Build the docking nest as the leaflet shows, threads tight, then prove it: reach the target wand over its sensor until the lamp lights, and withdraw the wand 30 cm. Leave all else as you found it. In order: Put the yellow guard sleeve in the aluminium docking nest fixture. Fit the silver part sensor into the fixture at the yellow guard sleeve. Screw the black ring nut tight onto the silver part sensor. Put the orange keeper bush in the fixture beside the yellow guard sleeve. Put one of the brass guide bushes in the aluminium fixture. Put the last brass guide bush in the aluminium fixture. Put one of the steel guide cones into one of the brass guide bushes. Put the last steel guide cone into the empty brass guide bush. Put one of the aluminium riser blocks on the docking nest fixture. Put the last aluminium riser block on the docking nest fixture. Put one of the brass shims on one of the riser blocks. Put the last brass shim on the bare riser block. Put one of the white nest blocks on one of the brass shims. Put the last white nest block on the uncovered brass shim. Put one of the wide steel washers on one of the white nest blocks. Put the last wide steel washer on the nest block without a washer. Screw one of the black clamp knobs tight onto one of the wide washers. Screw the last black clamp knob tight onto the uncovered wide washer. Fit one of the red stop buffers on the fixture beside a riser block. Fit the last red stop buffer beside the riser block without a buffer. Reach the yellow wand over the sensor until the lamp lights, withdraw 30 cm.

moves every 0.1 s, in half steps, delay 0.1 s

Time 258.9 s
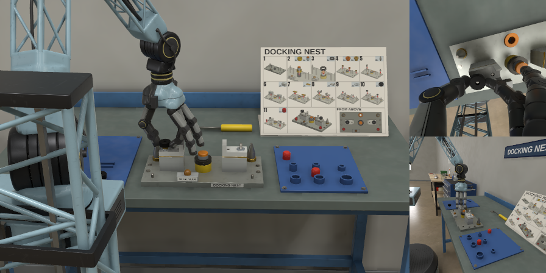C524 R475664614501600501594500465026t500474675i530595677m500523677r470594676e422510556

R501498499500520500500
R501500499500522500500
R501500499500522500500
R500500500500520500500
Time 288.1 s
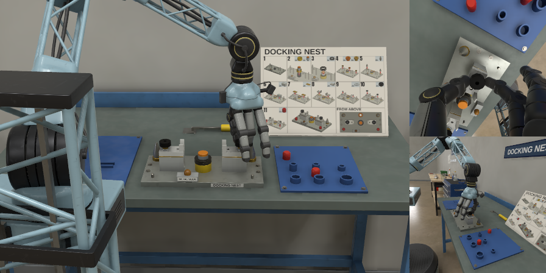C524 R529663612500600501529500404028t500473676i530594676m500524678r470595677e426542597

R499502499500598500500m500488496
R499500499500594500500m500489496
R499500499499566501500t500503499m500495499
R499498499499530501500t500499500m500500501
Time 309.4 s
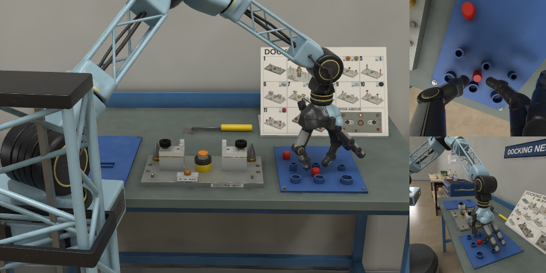C524 R581678604500600500593500536034t500470676i530623658m500528678r470625657e484549584

R499522499
hold
hold
Rt500502500m500498500
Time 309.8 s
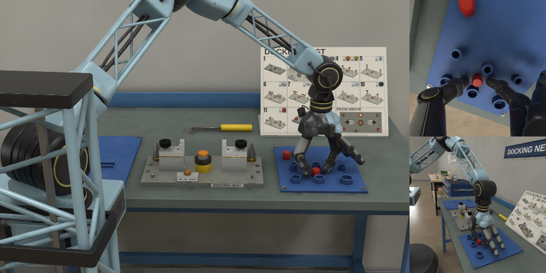C524 R581682604500600500593500536034t500470676i530623658m500528678r470625657e485551585

Rt500506500m500494500
Rt500509500m500491500
Rt500511500m500493500
Rt500508497i500500499m500488496r500499501
Rt500517493i500497502m500473488r500496504
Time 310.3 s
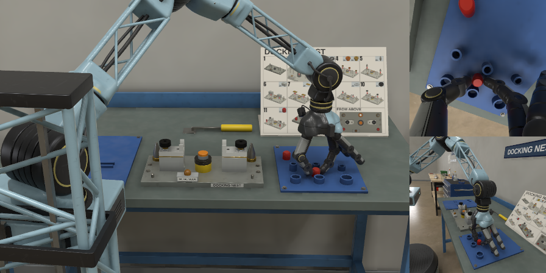C524 R581682604500600500593500536021t500477676i530623658m500521679r470625657e485551585

Rt500526487i500494505m500458476r500492507
Rt500528486i500493505m500456475r500491507
Rt500529486i500494504m500456474r500492507
Ri500496503m500456475r500492506
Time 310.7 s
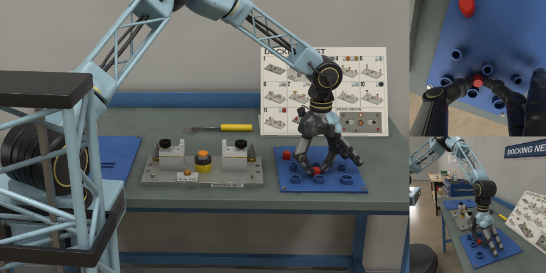C524 R581682604500600500593500536016t500479675i530614666m500519677r470618663e485551585

Ri500499501r500492505
Rr500492505
Rr500493504
Rr500492504
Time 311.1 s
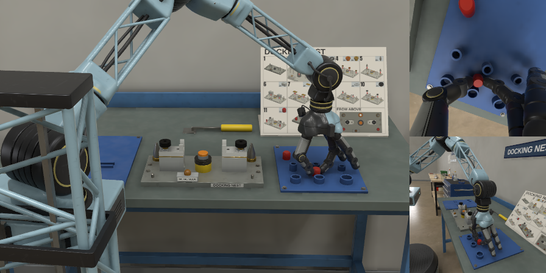C524 R581682604500600500593500536016t500480675i530608670m500519677r470608670e485551585

R499490501
R496476499i500499500r500493504
R479464497500504500500r500493503
R451460491500512500500
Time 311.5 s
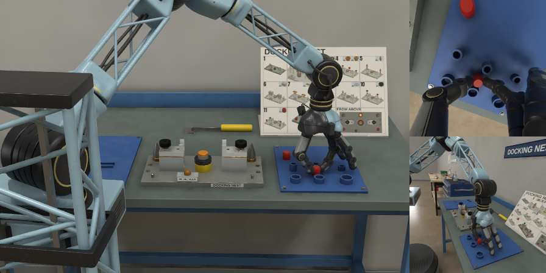C524 R581680604500600500593500536016t500480675i530608670m500519677r470600674e485550584

R424466489500520500500t500528487i500495503e433450497
R404474487500524500500i500493504e422450497
R397486486500526500500e419452498
R396492485499528501500
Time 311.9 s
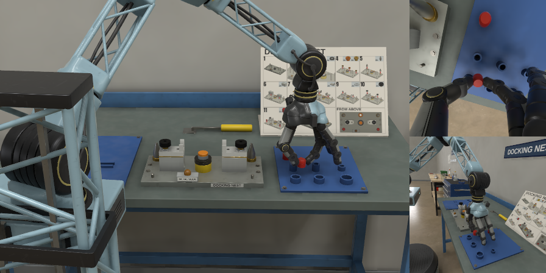C524 R568673602501600501597499525016t500480675i530604672m500519677r470594676e473540583

R399496485499528501500
R403502486499526501500i500498501
R414506488499522501500
R429508490499518501500
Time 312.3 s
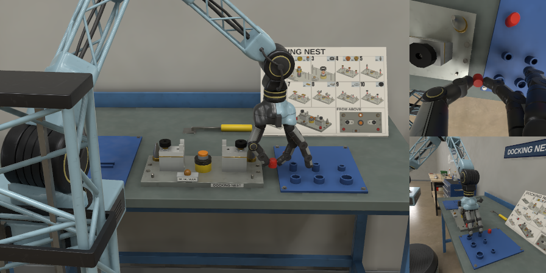C524 R547672599501600501600499506016t500480675i530600674m500519677r470594676e458532581

R450512493499512501500
R470516495499506501500
R487518497
hold
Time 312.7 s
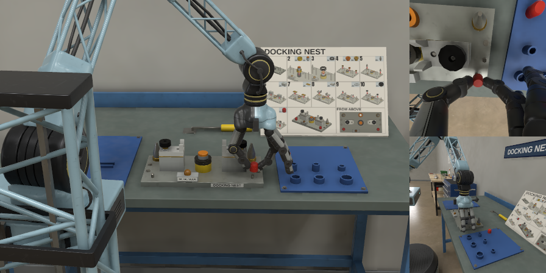C524 R536675597500600500600500496016t500480675i530599675m500519677r470594676e451529580

hold
hold
R500500500500502500500
hold
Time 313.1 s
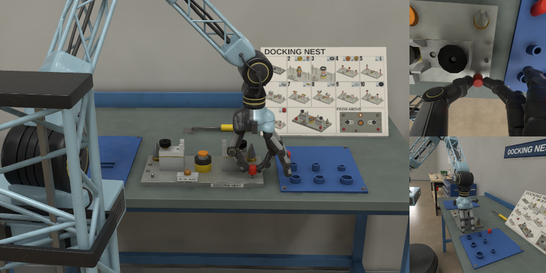C524 R536676597500600500600500496016t500480675i530599675m500519677r470594676e452529580

hold
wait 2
R500502500501502499500
R500506500
R500510500
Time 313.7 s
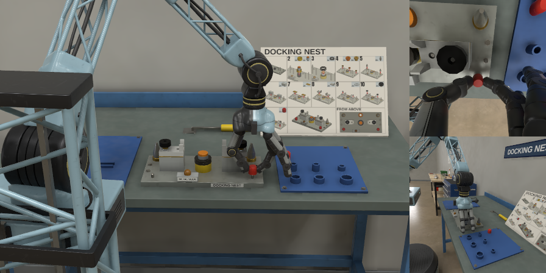C524 R536676597501600500600499495016t500480675i530599675m500519677r470594676e452529581

R500512500
R500512500
R499510499
R499512499
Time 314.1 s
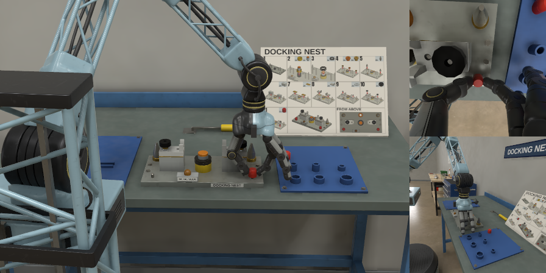C524 R536679597501600501600499494016t500480675i530599675m500519677r470594676e453530581

R500512500
R500512500
R500514500
R500516500
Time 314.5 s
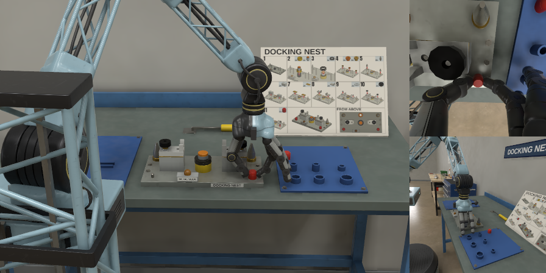C524 R536680597501600501600499495016t500480675i530599675m500519677r470594676e453531582

R500512500e502510510
R500506500
R500500500
R500496500
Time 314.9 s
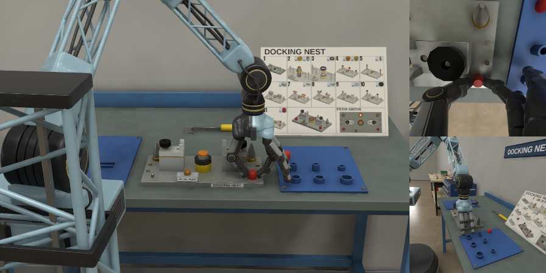C524 R536680597501600501600499495016t500480675i530599675m500519677r470594676e453531583

hold
R500496500
hold
hold
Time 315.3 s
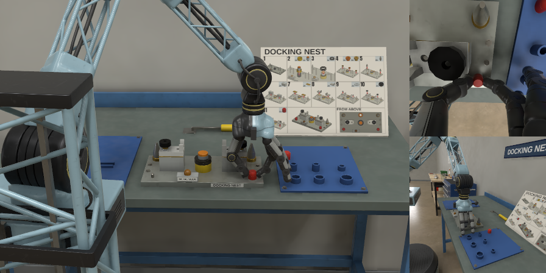C524 R536680597501600500600499495016t500479675i530599675m500519677r470594676e453531582

R500500500
hold
hold
hold
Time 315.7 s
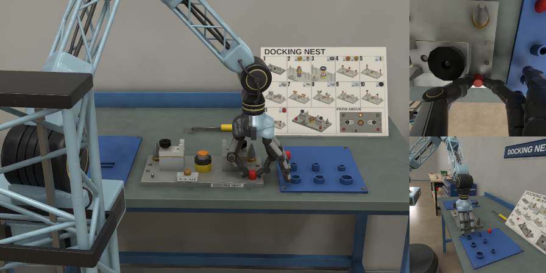C524 R536680597501600501600499494016t500479675i530599675m500519677r470594676e453531582

Rt500521491i500499500m500468485
Rt500506498m500490497
Rt500499500i500501500m500500501
Ri500501500m500501500
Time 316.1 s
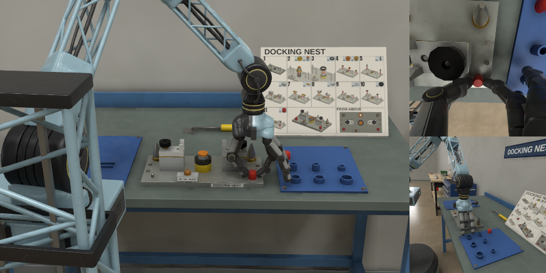C524 R536680597501600501600499494018t500478675i530598675m500520678r470594676e453531582

Rt500500499
Rt500500499m500500499
Rt500497499m500502499
Rt500493500i500509494m500507500r500511494
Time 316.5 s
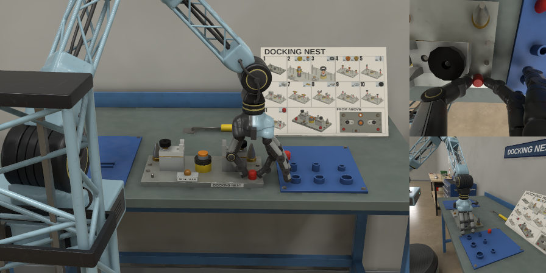C524 R536680597501600501600499495022t500477675i530599675m500522678r470594676e453531582

Rt500492501i500514491m500508500r500520489
Rt500495501i500516490m500505501r500520489
R500494500i500516489r500515490
R500478500i500512491r500512491
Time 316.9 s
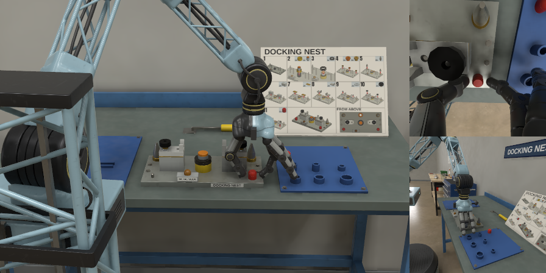C524 R536680597501600501600499494035t500470676i530614666m500529678r470613666e453531582

R500456500i500508493r500509493
R503430503500504500500r500507495
R508412509500512500500
R518406522499526501500i500504497r500501499
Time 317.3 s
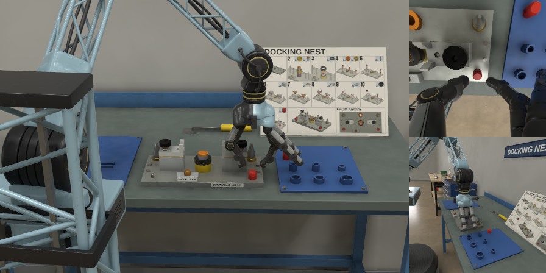C524 R536667598501600501600499491035t500470676i530622660m500528678r470624658e448526577

R529414537499542501500
R544442553499562501500i500503497e487532542
R552472565499576501500i500501499r500502498e502556566
R557506572500582503500e516576581
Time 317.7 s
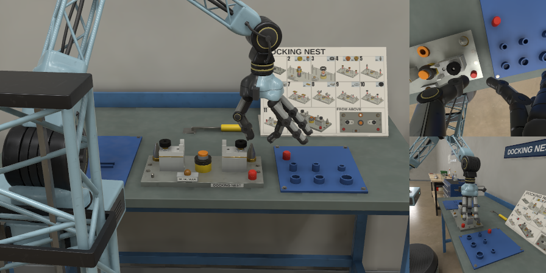C524 R543655605501600500592500460035t500470676i530625657m500528678r470623658e445527580

R560528574501584501500
R559548572500586500500
R558558570501584499500
R553566566501580499500
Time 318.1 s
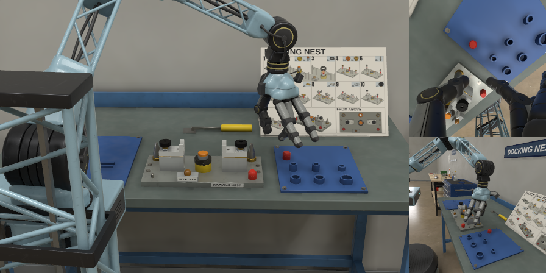C524 R554660620500600500554500416035t500470676i530625657m500528678r470623659e449544596

R549564559501570499500
R538554547501554499500r500503497e529576539
R526540531503538500500e520554526
R511520515
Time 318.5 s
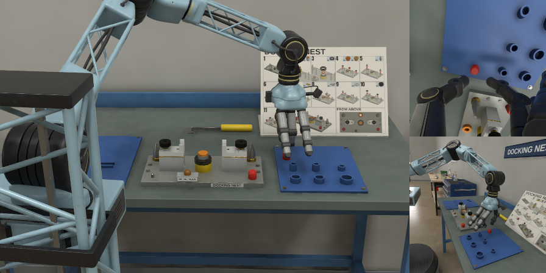C524 R563672631500600499512499401035t500470676i530625657m500528678r470623659e456562607

R504508504501506499500
hold
R500500500501500499500
hold
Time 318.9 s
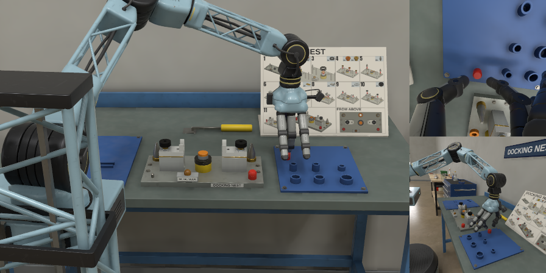C524 R564674632500600500506500400035t500470676i530625657m500528678r470622659e458566609

R501510499
R500526500
R500538500
R500538500
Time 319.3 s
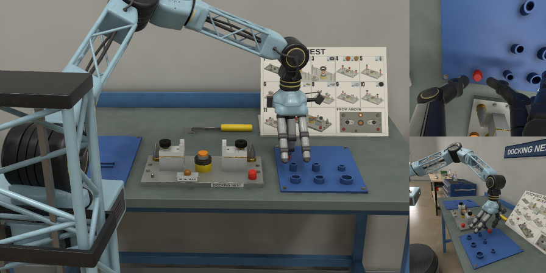C524 R564677632500600501506501400035t500470676i530625657m500528678r470622659e458566609

R500526500
R500512500
hold
Rm500499500r500502498
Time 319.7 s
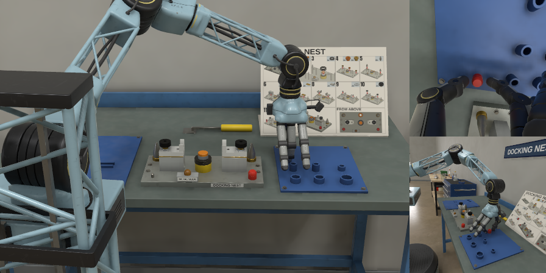C524 R564682632500600501507501400035t500470676i530625657m500528678r470622659e459569610

Rt500503500m500496500
Rt500507500m500492500
Rt500510500m500490500r500503497
Rt500502500m500498499
Rt500509497i500497503m500486495r500501499
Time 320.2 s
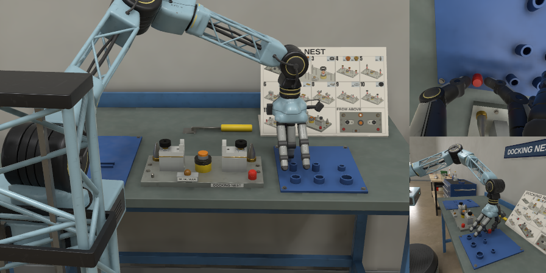C524 R564682632500600501507501400024t500475676i530625657m500522678r470621660e459569610

Rt500519492i500493506m500470486r500499501
Rt500529486i500493506m500457476r500495504
Rt500529486i500492506m500458476r500493506
Ri500492506r500492506
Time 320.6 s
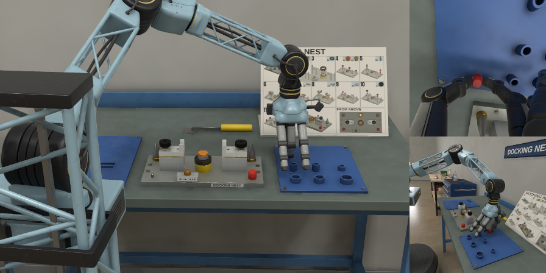C524 R564682632500600501506501400017t500478675i530619662m500518677r470619662e459569610

Rt500528487i500492506r500493505
Ri500492505r500495503
Ri500492505r500499501
Ri500492505r500501499
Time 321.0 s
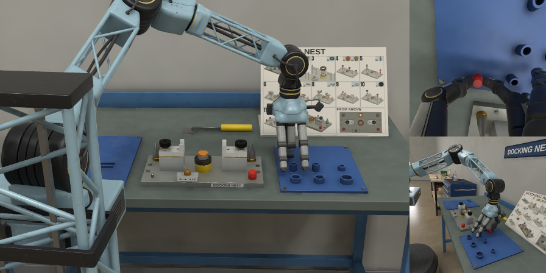C524 R564682632500600501506501400016t500479674i530609669m500518677r470606672e459569610

R500496500i500492505
R497478500i500492504
R493454499
R477424493e467458486
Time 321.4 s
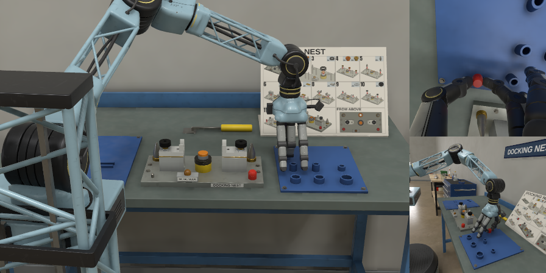C524 R564679632500600501506501400016t500479674i530599674m500518677r470603673e458566609

R459412485i500496501r500505497
R434412478
R416424474
R403438470
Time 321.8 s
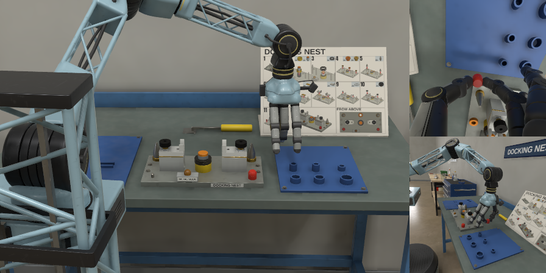C524 R557664630501600501506501400016t500479674i530595676m500518677r470605672e449557606

R398450468e405438469
R392462465e403444467
R390470464e403448462
R387478464
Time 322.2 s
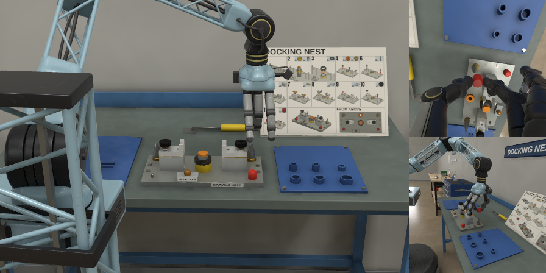C524 R537654623501600502506502400016t500479674i530594676m500518677r470608670e431543598

R387484464
R386488463
R386494463
R389500463e412468446
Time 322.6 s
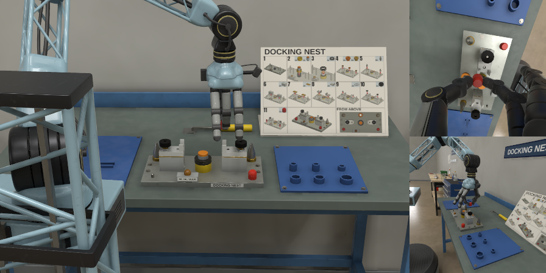C524 R514650616501600502506502400016t500479674i530594676m500518677r470608670e412533588

R392504465e415476448
R392510465
R392516465
R392526465
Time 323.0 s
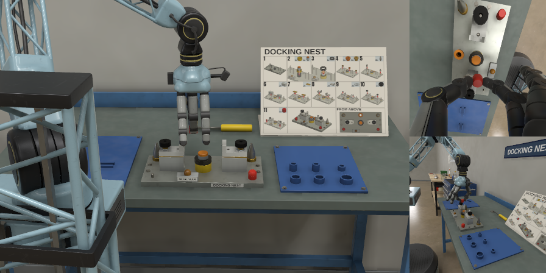C524 R492651609501600502506501400016t500479674i530594676m500518677r470608670e395526576

R395534468
R409550470
R428566476
R457578486e487520523
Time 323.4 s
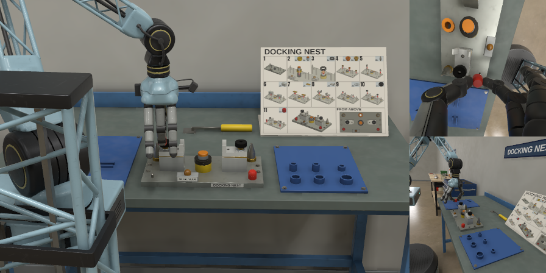C524 R471658602500600501506501400016t500479674i530594676m500518677r470608670e382524565

R481578494
R499566499
R503548500
R501526499
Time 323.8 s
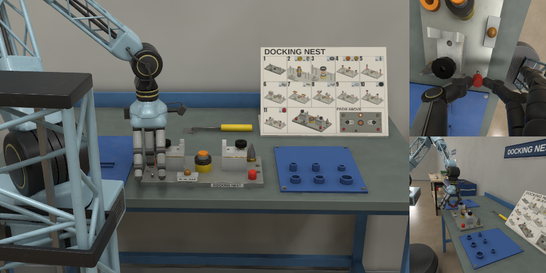C524 R466673600500600500506500400016t500479674i530594676m500518677r470608670e382528572

hold
hold
hold
hold
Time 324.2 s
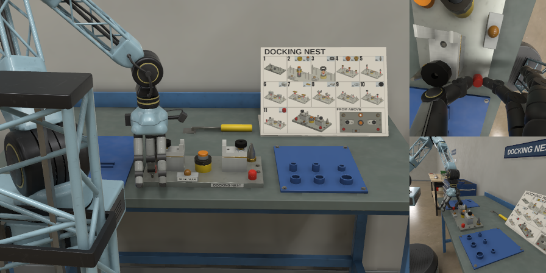C524 R466676600500600501506501400016t500479674i530594676m500518677r470608670e384529574

R500500500
R500504500
R500508500
R500510500500502500500
R501510499
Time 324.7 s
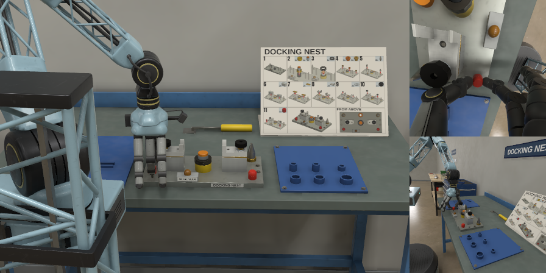C524 R466677600500600501507501400016t500479674i530594676m500518677r470608670e384530575

R501510499
R500510500
R500510500
R500510500
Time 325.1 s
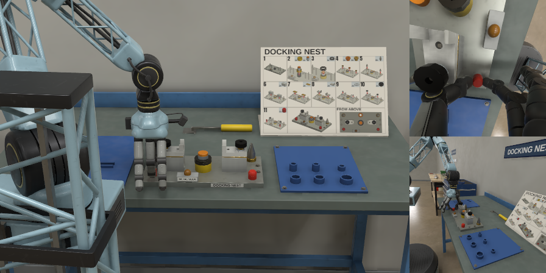C524 R466679600500600501506501400016t500479674i530594676m500518677r470608670e385531576

R501510501
R500510500
R500514500
R500516500
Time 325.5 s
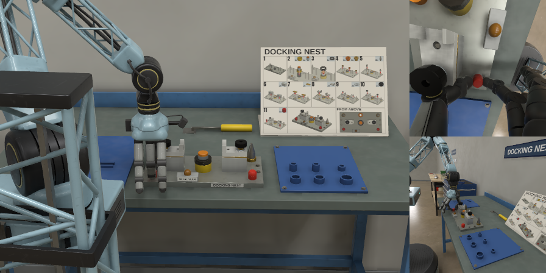C524 R466680600500600501506501400016t500479674i530594676m500519677r470608670e385531577

R500512500
R500506500
R500502500
R500498500
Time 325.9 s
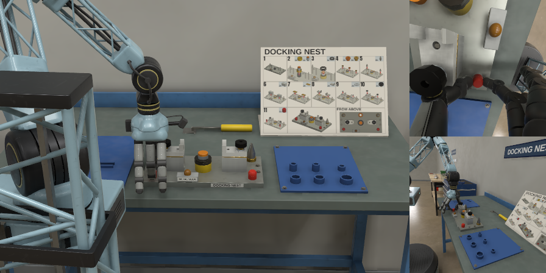C524 R466681600500600501506501400016t500479674i530594676m500519677r470608670e386531577

R500496500
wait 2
Rt500519492m500471486
Rt500504499m500493498
Rt500499500m500500501
Rm500501500
Rt500500499
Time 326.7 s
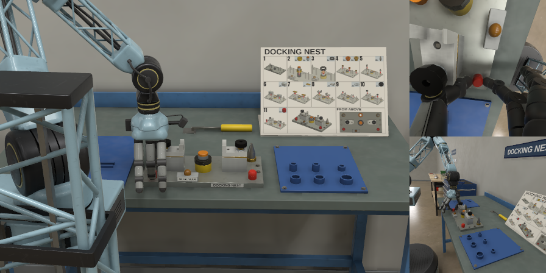C524 R466680600500600501506501400021t500477675i530594676m500521678r470608670e385531577

Rt500500499m500500499
Rt500497499i500502499m500503499r500501499
Rt500493501i500513494m500506500r500508495
Rt500492501i500517491m500507500r500511492
Rt500495501i500520488m500505501r500510492
R500494500t500498501i500518488r500506495
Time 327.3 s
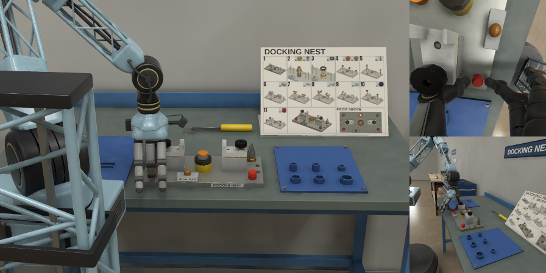C524 R466680600500600501506501400031t500472675i530604671m500526677r470611668e385531577

R500478500r500505496
R500462500i500508493r500507494
R500454500i500503497r500507494e480484469
R500458500i500503497r500505496
